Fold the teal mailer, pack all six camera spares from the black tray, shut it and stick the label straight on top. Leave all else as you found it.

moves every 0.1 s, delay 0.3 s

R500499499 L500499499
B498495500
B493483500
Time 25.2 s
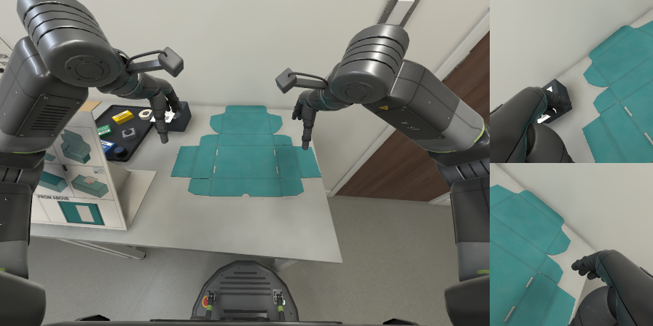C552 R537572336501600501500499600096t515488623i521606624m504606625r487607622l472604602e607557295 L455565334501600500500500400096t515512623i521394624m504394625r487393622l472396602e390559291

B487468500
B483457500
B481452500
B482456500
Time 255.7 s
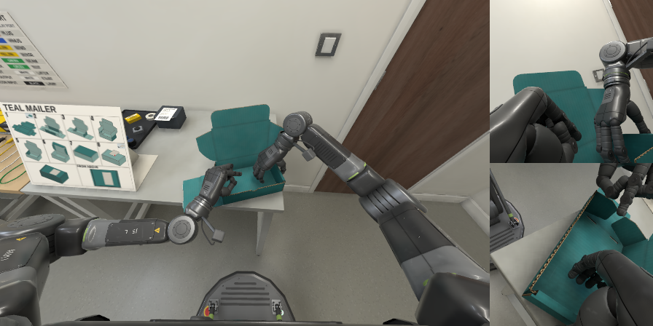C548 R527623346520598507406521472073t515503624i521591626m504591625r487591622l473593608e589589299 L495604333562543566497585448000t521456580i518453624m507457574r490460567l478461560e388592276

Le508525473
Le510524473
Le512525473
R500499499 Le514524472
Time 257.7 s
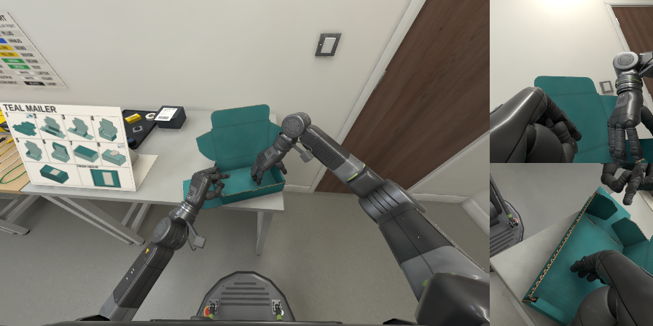C548 R526623345520598507406521473095t515492624i521602626m504602626r487602622l472601604e588590299 L484605330568530567504589455000t521456580i518453624m507457574r490460567l478461560e417627221

R499505500 L467507488505502495500
R500505500 L468507488503502496500
R500505500 L468510487502501497500
Rt499502501 L467512486502501498500
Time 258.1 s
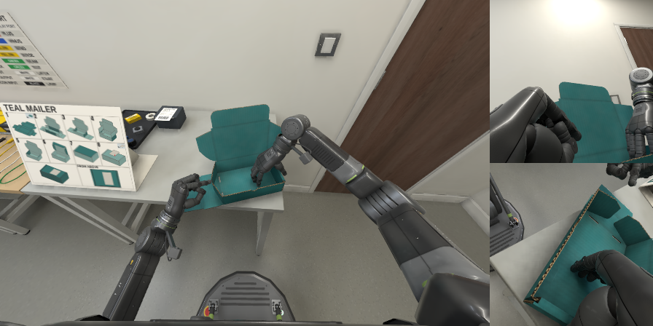C548 R526625345520598507406521473095t515491624i521601626m504601625r487602622l472601604e588591299 L468607325572517567511593464000t521456580i518453624m507457574r490460567l478461560e423627210

L469516485502501498500
L470518484502501498500
Rt500505501 L475521484
Rt500506502 L480522486
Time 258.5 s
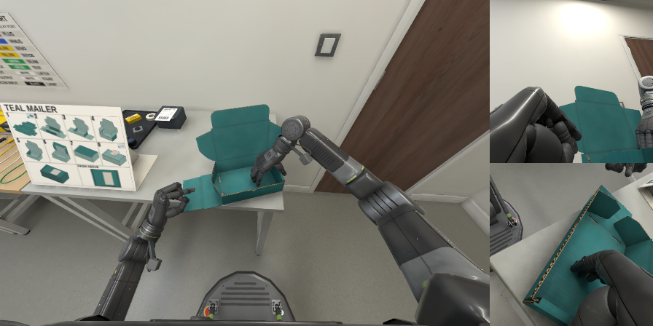C548 R525626345519598507406520473096t515490624i521601626m504600625r487602622l472601604e588591299 L456611320573513567514593467000t521456580i518453624m507457574r490460567l478461560e422625206

Rt500507502m500501500 L485525488
Rt500507502 L488529490
Rt500506501 L492531492
L495530495e507505506
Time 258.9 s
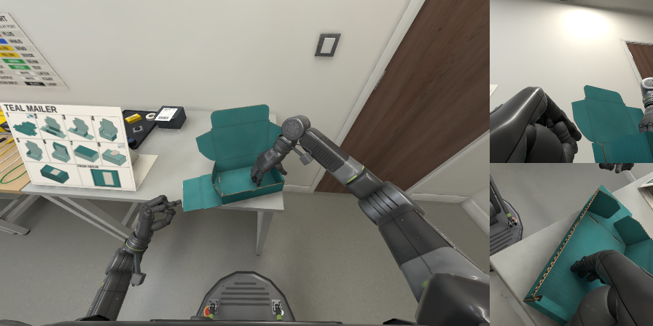C548 R525625345519598507406520473096t515489623i521601626m504601625r487602622l472601604e588591299 L446619313574510567516594469000t521456580i518453624m507457574r490460567l478461560e420623203

Rt500502500m500502501 L500525498e504505508
L504522502e501505509
R501504500500500498500t500499500 L507517505
L509513508500500500500
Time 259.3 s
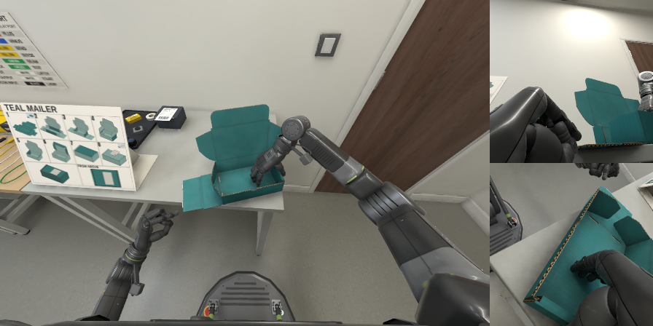C548 R525626345519598507406520473090t515496625i521601626m504600625r487602622l472601604e588591299 L442632310574510567516594469000t521456580i518453624m507457574r490460567l478461560e423624204

Rt500499500m500503501 L512507509
L514503512
Rm499504501 L514500513
Rt500499500 L513500513
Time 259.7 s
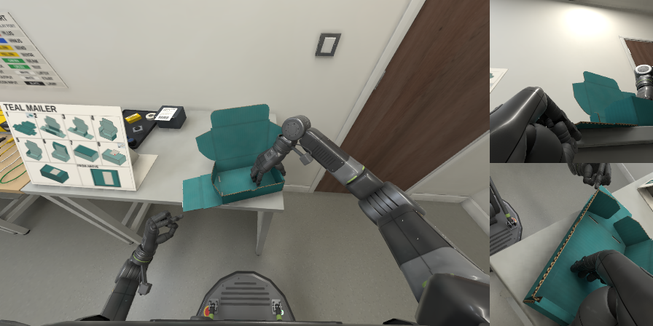C548 R525625345519598507406520473092t515494624i521601626m504600625r487602622l472601604e588591299 L445638311574509567516594469000t521456580i518453624m507457574r490460567l478461560e424626207

L509500509
hold
Rm499504501
hold
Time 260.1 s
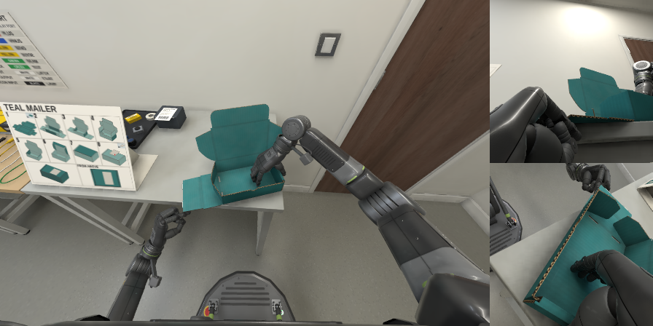C548 R525625345519598507406520473093t515493624i521601626m504600625r487602622l472601604e588591299 L449639315574509567516594469000t521456580i518453624m507457574r490460567l478461560e425627210

hold
Rt500502501
Rm499505500
L500500502
L501500503
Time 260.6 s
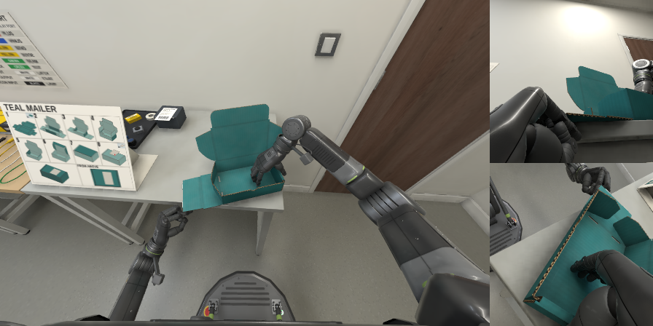C548 R525625345519598507406520473095t515491624i521601626m504601626r487602622l472601604e588591299 L451639316574510567516594469000t521456580i518453624m507457574r490460567l478461560e426628211

hold
Rt500502500 L500500501
Rm499505500
hold
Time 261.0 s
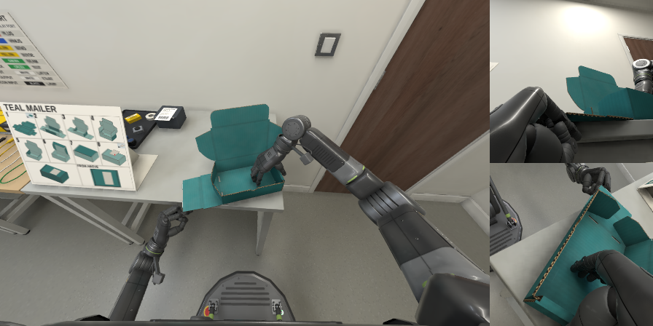C548 R525625345519598507406520473094t515492624i521601626m504601626r487602622l472601604e588591299 L451639317574510567516594469000t521456580i518453624m507457574r490460567l478461560e426628211

L500499501
Rt500498500 L500496501
Rm499506500 L501491501
L500487502
L501484503
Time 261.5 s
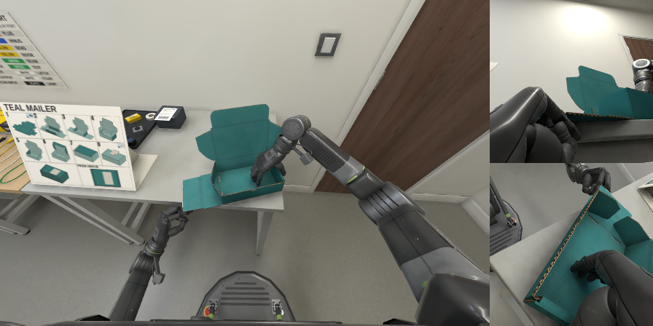C548 R525625345519598507406520473092t515494624i521601626m504601626r487602622l472601604e588591299 L451639317574510567516594469000t521456580i518453624m507457574r490460567l478461560e426628211

L501482503
L502480503
Rt500502501 L503479504
L504479504i499498501
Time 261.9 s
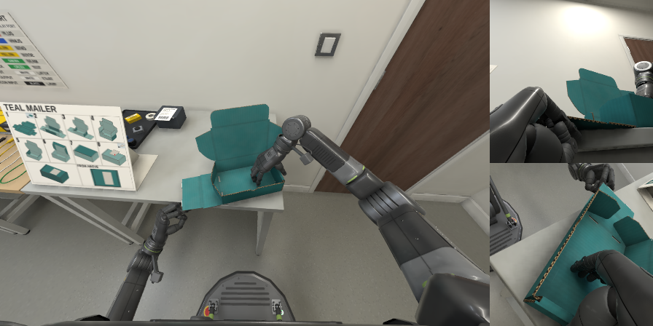C548 R525625345519598507406520473095t515491624i521601626m504601625r487602622l472601604e588591299 L451633317574510567516594469000t521456580i518453624m507457574r490460567l478461560e424627210

Rt500503501 L505480504
Rm500506499 L506481504
L506483504
Rt500503500 L507484503e502500499
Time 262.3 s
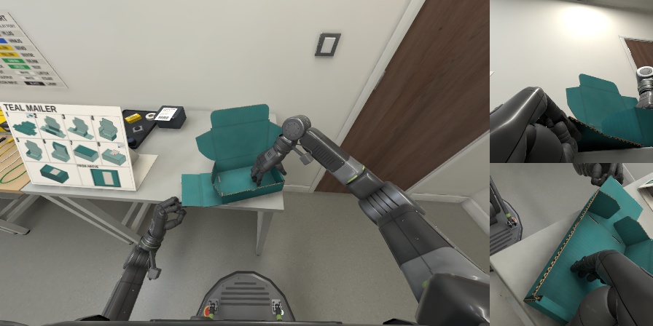C548 R525625345519598507406520473096t515491624i521601626m504601625r487602622l472601604e588591299 L452625319574510567516594469000t521456580i517453624m507457574r490460567l478461560e423626208

L507487503i499497501e503500500
Rt500501500 L506490502e503500500
Rt500499500m499505501 L504494502i499495502
Rt500498500
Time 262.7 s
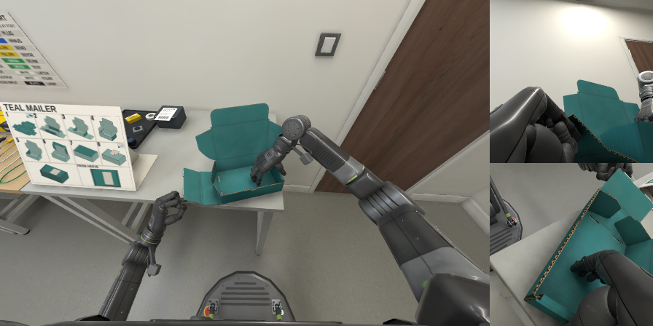C548 R525625345519598507406520473093t515494625i521601626m504602624r487602622l472601604e588591299 L455619320574510567516594469000t521456580i518455623m507457574r490460567l478461560e423626208

Li498494502
Rt500499500
Li498493502
hold
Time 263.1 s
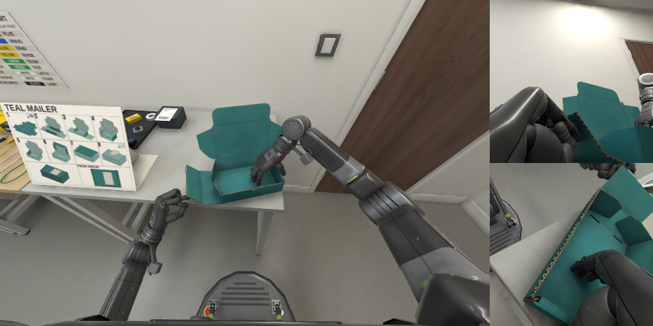C548 R525625345518598507406520473094t515492624i521601626m504601625r487602622l472601604e588591299 L456617320574510567516594469000t521456580i518455624m507457574r490460567l478461560e423626208

L502499501
R501507500t501502501 L503498502i498494502
R501508500 L504497502
Rt501503501m499505501 L505496502
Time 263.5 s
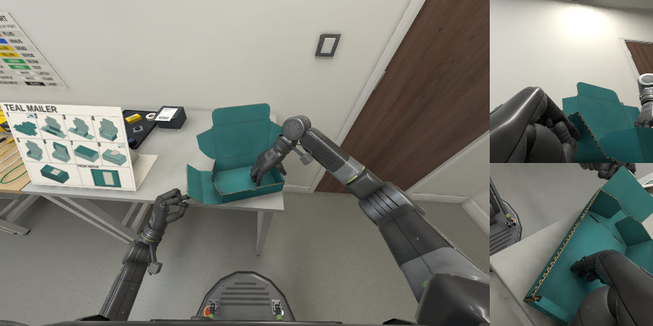C548 R525625345519598507406520473096t515491624i521601626m504601625r487602622l472601604e588591299 L456617320574510567516594469000t521456580i517453624m507457574r490460567l478461560e423626208

L505496502
L506497503i499496501
L506496503
R501508500t500502500 L506496503
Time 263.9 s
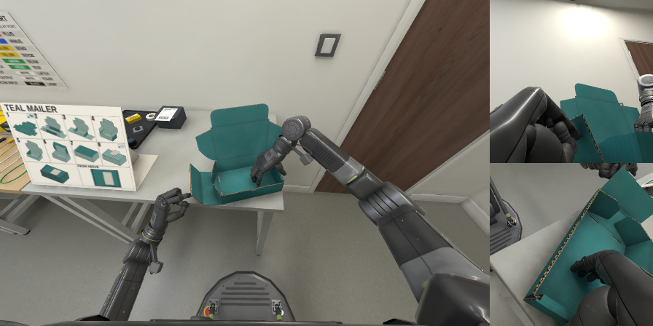C548 R525626345519598508406520473096t515491624i521601626m504602625r487602622l472601604e588591299 L457616320574510567516594469000t521456580i517451625m507457574r490460567l478461560e423626208

L505496502i499499500
L505497502
Rt500499500 L504497502
L504498502i499498501
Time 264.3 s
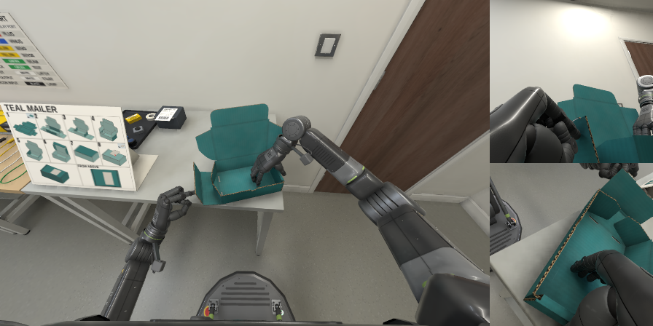C548 R525626345518598507406519473093t515494625i521601626m504601625r487602622l472601604e588591299 L459615321574510567516594469000t521456580i517450625m507457574r490460567l478461560e424626209

Rt500499500 L503498502
L502499502i500499500
Rm499506500 Li499499500
hold
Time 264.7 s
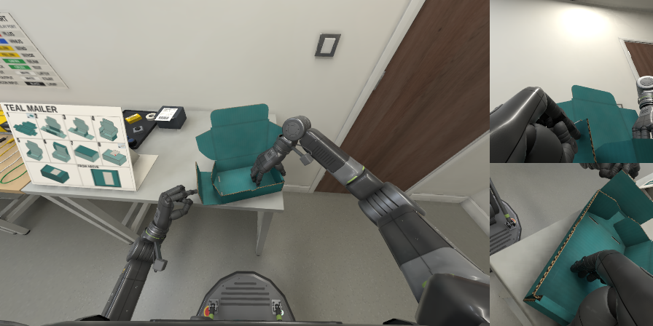C548 R525626345518598507406519473094t515493624i521601626m504601626r487602622l472601604e588591299 L460614321574510567516594469000t521456580i517450625m507457574r490460567l478461560e424626209

Li499495501
Rt499500500 L500501501i499497501
L495505500
L490510499i501505498
L487515499i501508497
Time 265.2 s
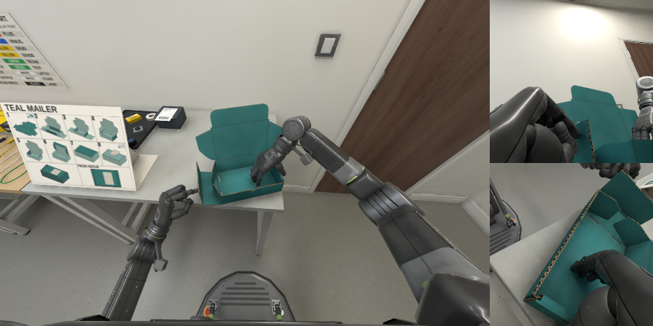C548 R525626346518598507406519473094t515492624i521601626m504601625r487602622l472601604e588591299 L460614321574510567516594469000t521456580i517448625m507457574r490460567l478461560e424626209

L487517499i501509497
Rt500501500 L488519498i501506498
L489519497i501504498
L491519497i501505498
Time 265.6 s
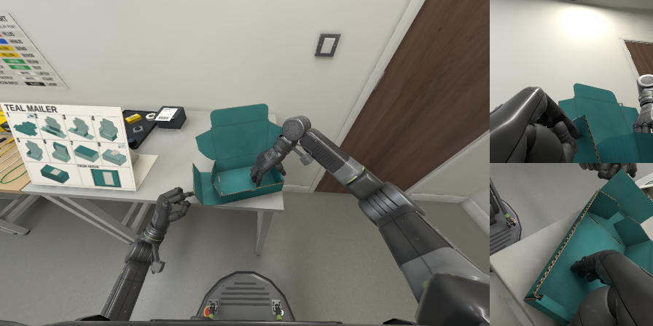C548 R525626346518598508406519473095t515492624i521601626m504601625r487602622l472601604e588591299 L457617321574510567516594469000t521456580i517452624m507457574r490460567l478461560e424626208

L493518497i500501500
Rm500506500 L497516498i499498502
R501506500 L499514498i499496502
R502500500 L500511499i499496501
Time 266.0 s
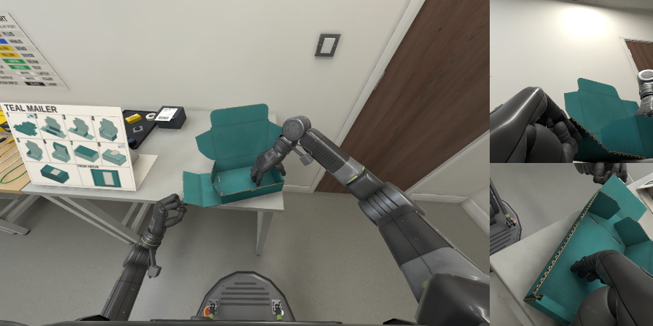C548 R525626345518598507406519473094t515493624i521601626m504601625r487602622l472601604e588591299 L452625319574510567516594469000t521456580i519459621m507457574r490460567l478461560e423626209

R503493500 L500508499
R503485500 L502504500i499497501
R501478500500500499500m500499500 L504502500
R499474500499501502500m500495500 L506500501
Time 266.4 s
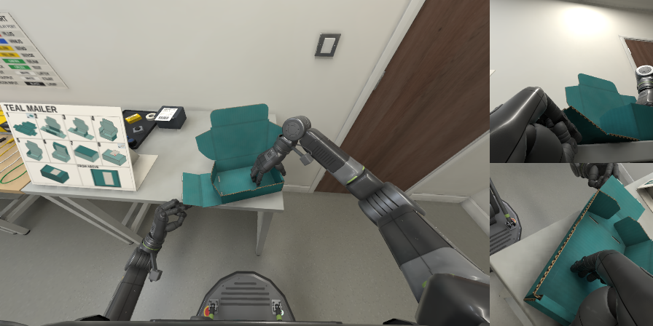C548 R526625345519598507406520473095t515493624i521601626m504604625r487602622l472601604e588591299 L451631317574510567516594469000t521456580i518455623m507457574r490460567l478461560e424626209

R496474500498501505500m500495500 L506500501e506502501
R493476501498501508500 L504499501
R488481499498501509500t500503500i500497500m500497500r500497500
R479486498497501510500t500504501i500499500m500499500l500498501
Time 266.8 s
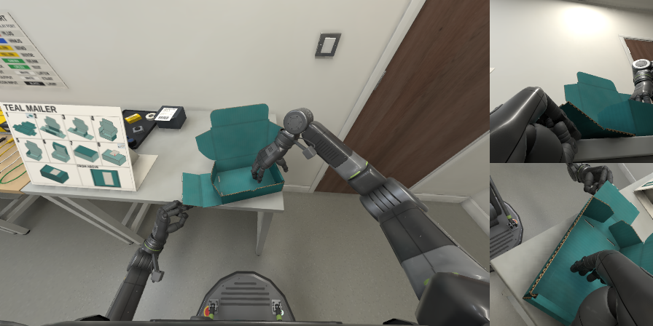C548 R526618345519598506406520474096t515493624i521601626m504605625r487602622l472601604e589588300 L453632317574510567516594469000t521456580i517452625m507457574r490460567l478461560e425627209

R470492496497500509500t501513502i500495501m500497500
R460495495497500509500t500503501i500499500m500499500
R454496493498500509500t500509501i500496501m500497500
R453497492498500509500t500494498i500501499m500499500l500501500
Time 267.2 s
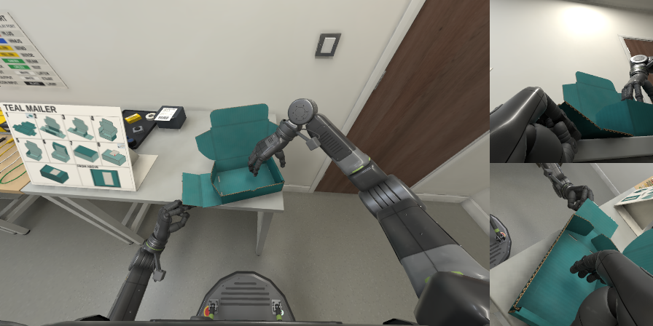C548 R521610345508600503404508474090t515495624i521599626m504601625r487600622l472601604e587587301 L454632318574510567516594469000t521456580i517452625m507457574r490460567l478461560e426627209

R456499492498500509500t500500499i499500500m500498500l500499500
R462501493498500509500t500493499i500502499m500500501e482508500
R467503493498500510500m500501500
R470506493498500510500m500501500
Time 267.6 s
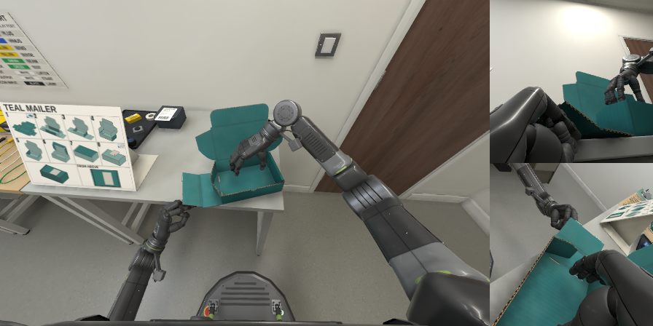C548 R503609342495600500404495474080t515503626i521596626m504598625r487599622l472600605e578590303 L454632318574510567516594469000t521456580i517452625m507457574r490460567l478461560e426627209

R473508493498500509500
R478509494499500507500
R484510495499500505500
R489512496
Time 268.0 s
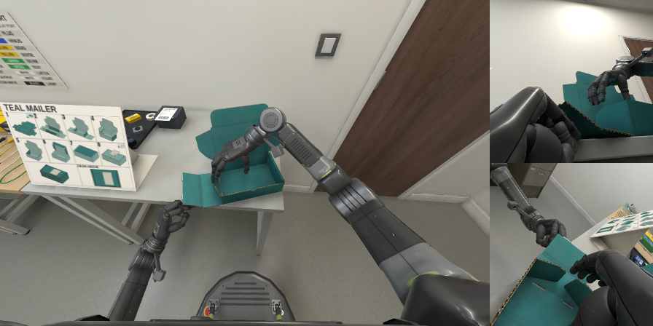C548 R488610339483598496405483475088t515496625i521598625m504599625r487599622l473595607e571594303 L454632318574510567516594469000t521456580i517452625m507457574r490460567l478461560e426627209

R493515498
R495517499
R497518499
R499516499
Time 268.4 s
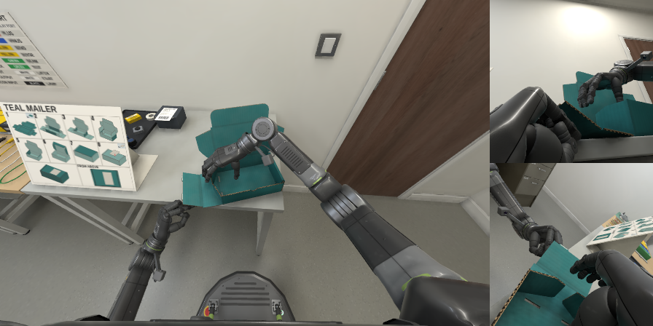C548 R480615336476597495406475475088t515496625i521598625m504599625r487599622l473595607e566599300 L454632318574510567516594469000t521456580i517452625m507457574r490460567l478461560e426627209

R501514499
R501512499
R501512500
R501509501
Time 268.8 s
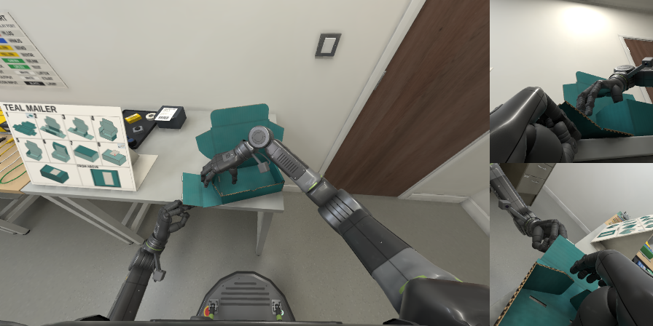C548 R479621336476597495406475475088t515496625i521598625m504599625r487599622l473595607e566601299 L454632318574510567516594469000t521456580i517452625m507457574r490460567l478461560e426627209

R501506500
R501505500
hold
hold
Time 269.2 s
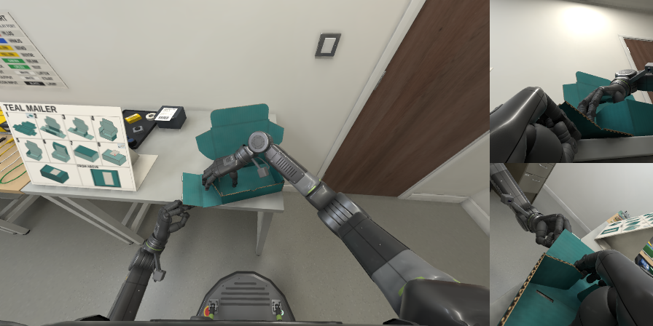C548 R479626336476597495406475475088t515495625i521598625m504599625r487599622l473595607e565603298 L454632318574510567516594469000t521456580i517452625m507457574r490460567l478461560e426627209

hold
Rt500500499
hold
L502499501
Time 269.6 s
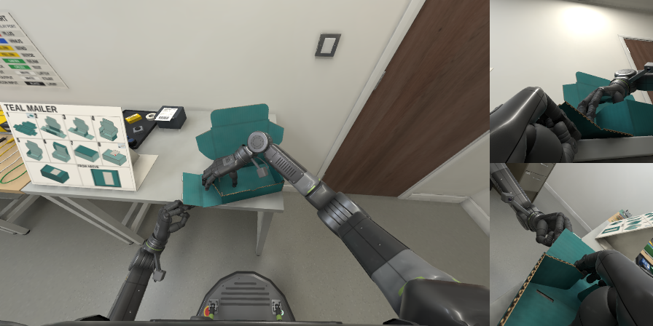C548 R479626336477597495406477475088t515495625i521598625m504599625r487599622l473595607e565602298 L454632318574510567516594469000t521456580i517452625m507457574r490460567l478461560e426627209

R502504500
hold
Rt500500501
hold
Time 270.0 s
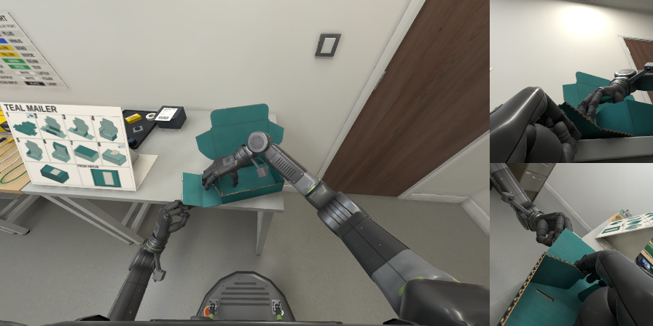C548 R479626336477597495406477475089t515495624i521598625m504599625r487599622l473595607e565602298 L454632318574510567516594469000t521456580i517452625m507457574r490460567l478461560e426627209

hold
hold
R503505501t500502500i500497500m500497500r500497500l499501499
Rt500504501m500499500
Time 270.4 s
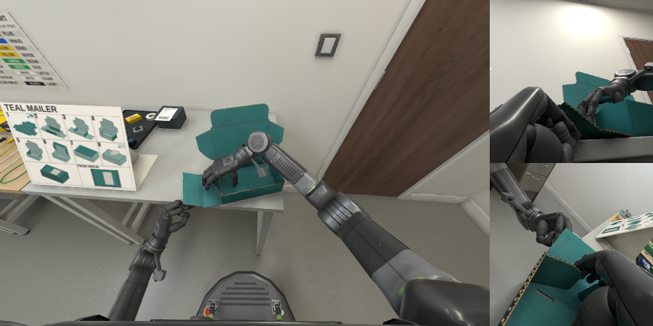C548 R479626336477597495406477475088t515496625i521598625m504599625r487599622l473595607e565602298 L454632318574510567516594469000t521456580i517452625m507457574r490460567l478461560e426627209

R504505501t500513501i500493501m500497500r500496500l499500500
R504505501t501528500i500487501m500493500
Rt502539498i499482501m500490500r500496500l500501500
R502505500t502535495i499484499m500490499l500499500 L500500501
R502503501t501519495i500489498m500490499r500496500l500498501
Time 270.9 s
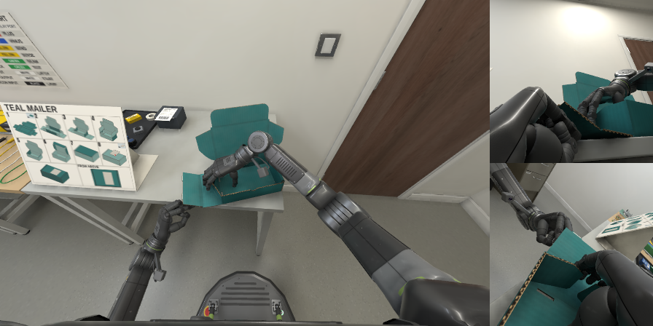C548 R480626337477597496406477475080t515499625i521592626m504596625r487595622l473593608e566602298 L454632318574510567516594469000t521456580i517452625m507457574r490460567l478461560e426627209

R503500501t499483501i501501499m500491500r500486500l500491502
R503500501i501504500l500486501
R504500500t499476502i500509500m500502500r500496500l499494500
R504501501t499489500i500502500m500500501r500498500l499497499
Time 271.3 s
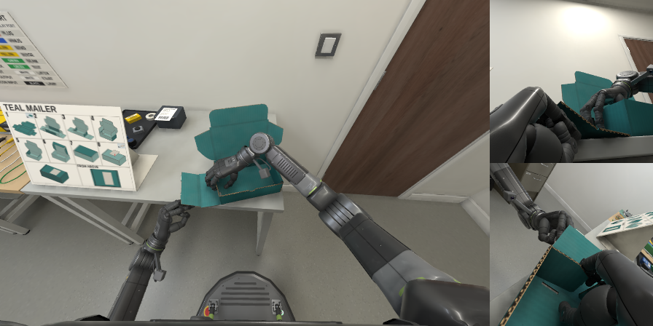C548 R480627336476597495406476475026t517537621i521574625m504583625r487591622l473592608e566603297 L454632318574510567516594469000t521456580i517452625m507457574r490460567l478461560e426627209

R504502501t499485500i500505500m500505500r500505500l500506500
R503503501i500501500m500501500r500501500l500503500
R504503501t499484500i500504500m500504500r500504500l500504500
R505504501t499486500i500501500m500501500r500501500l500501500
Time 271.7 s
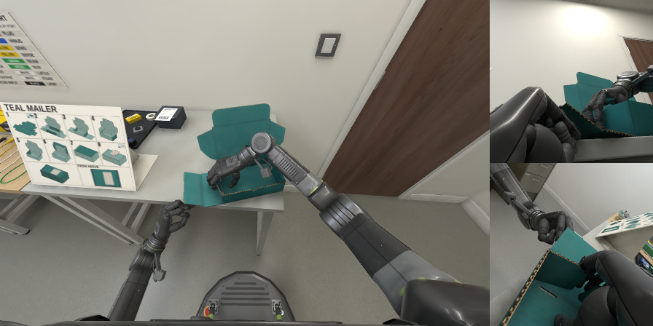C548 R481627337476597495406475475049t515518624i521581625m504581625r487582622l472582609e567603297 L454632318574510567516594469000t521456580i517452625m507457574r490460567l478461560e426627209

Rt499487500
R505505501t500495501r500498500l500498500
Rt500504501i500497500m500498500
R505506502t501513500i500493500m500496500
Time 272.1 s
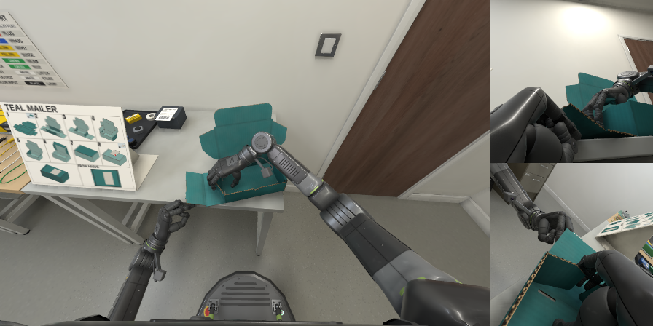C548 R482627337476597495406475475057t515512624i521584625m504584625r487585622l472587609e567603298 L454632318574510567516594469000t521456580i517452625m507457574r490460567l478461560e427627209

Rt501518497i500490499m500495499
R503505501t501520497i500489499m500493499r500497500l500497500
R501504500t500511498m500494499
R502501500t500501500i500498500m500497500
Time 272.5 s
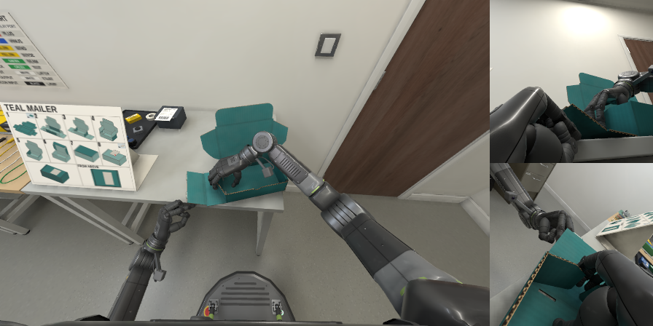C548 R483627338476597495406476475048t516517624i521579625m504581625r487583622l472585609e568603298 L454632318574510567516594469000t521456580i517452625m507457574r490460567l478461560e426627209

Rt499493501i500502500r500498500l500499500
R503500500t499488502i500505501m500501501r500498500l500498500
Rt499485503i500505501m500502501r500498500
Rt499485503
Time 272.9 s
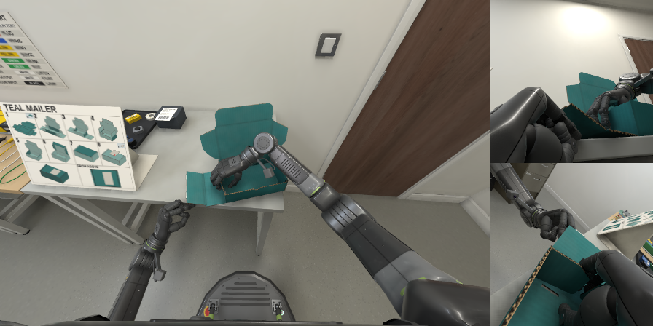C548 R483628337476597495406476475026t516532622i521571624m504575624r487580622l473582609e568603297 L454632318574510567516594469000t521456580i517452625m507457574r490460567l478461560e426627209

Rt499485502
Rt499484502
Rt499484501
Rt499484501
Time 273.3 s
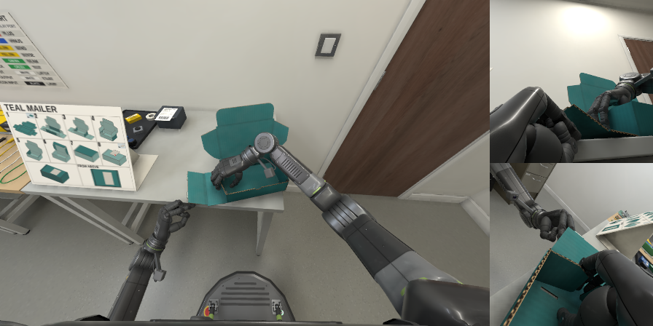C548 R484627337476597495406475475037t516525623i521577625m504577625r487578622l473580609e569603297 L454632318574510567516594469000t521456580i517452625m507457574r490460567l478461560e426627209

Rt499484501
Rt499485501
Rt499485500
hold
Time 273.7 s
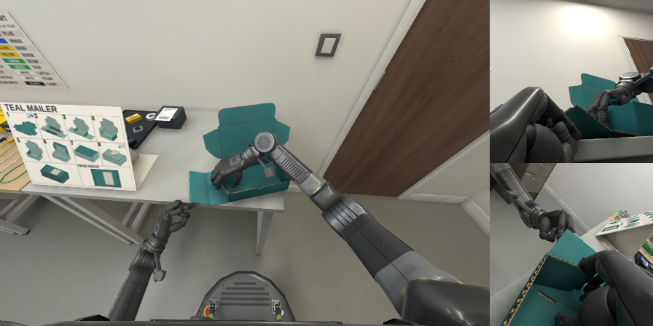C548 R483627337476597495406475475042t515520624i521577626m504577625r487578622l473580609e569603297 L454632318574510567516594469000t521456580i517452625m507457574r490460567l478461560e426627209

hold
hold
hold
Rt499491501
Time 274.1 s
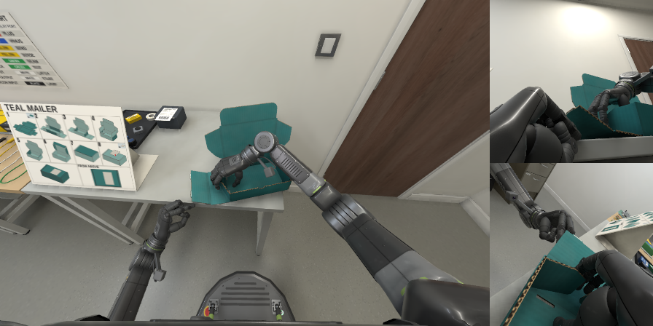C548 R483627338476597495406476475047t515515624i521577626m504577625r487578622l473580609e568603297 L454632318574510567516594469000t521456580i517452625m507457574r490460567l478461560e426627209

Rt499492501
Rt499493501
Rt499494500
R502504501t499495500
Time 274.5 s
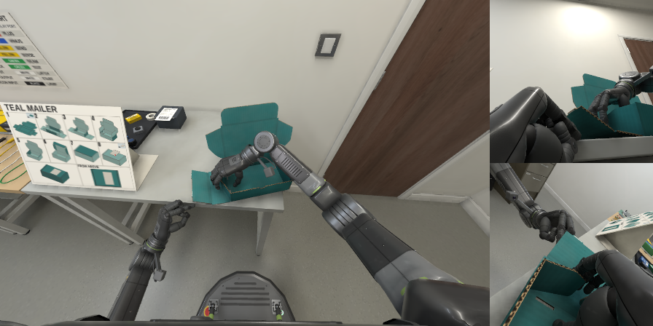C548 R483627338476597495406476475049t515513625i521577626m504577625r487578622l473580609e568603298 L454632318574510567516594469000t521456580i517452625m507457574r490460567l478461560e426627209

R502502501t499493500i500503500m500502500r500502500l500502500
R501499501t499490499i500505500m500504500r500504500l500504500
R501496500t499492500i500502500m500502500r500502500l500502500
R502494500t500489499i500506500m500506500r500506500l500505500
R502494501500500501500t500494499i500503500m500504500r500503500l500506500
R502495502t501498500i500508500m500508500r500508500l500507499
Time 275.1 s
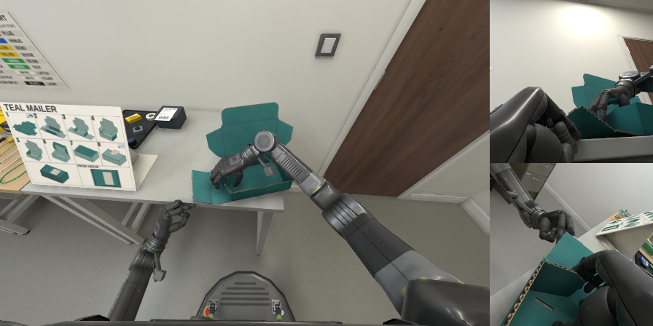C548 R484626337476597495406476475057t514509625i521580626m504580625r487581622l473583609e568603297 L454632318574510567516594469000t521456580i517452625m507457574r490460567l478461560e426627209

R503496502t501500500i500507500m500506500r500505500l501501500
R505496502t501499501i500508500m500508500r500508500l500505498
R506496503500501500500t500496500i500507500
R506497503i500505500m500506500r500506500
